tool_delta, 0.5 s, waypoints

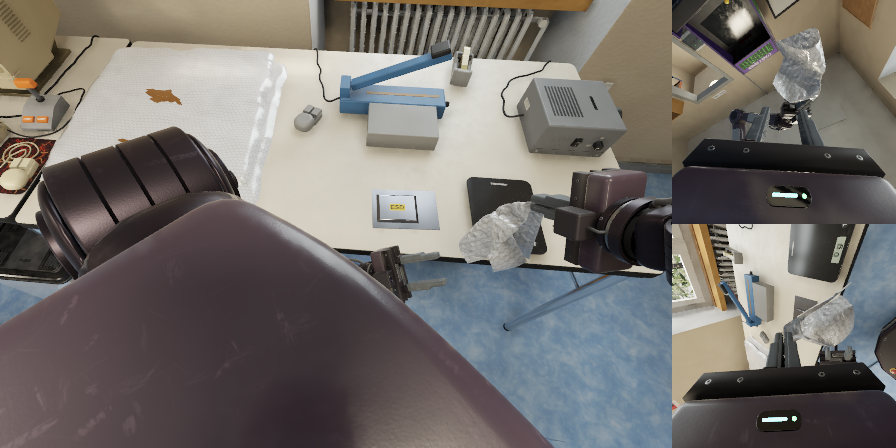R 296 389 255, -10 71 70, 10 71 -70, 2. L 187 571 226, 78 -62 -11, -26 -48 84, 40. Camera 1456, 0 87 49, 100 0 0

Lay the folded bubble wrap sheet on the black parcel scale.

R500500500500500500498 L520467535464482447500
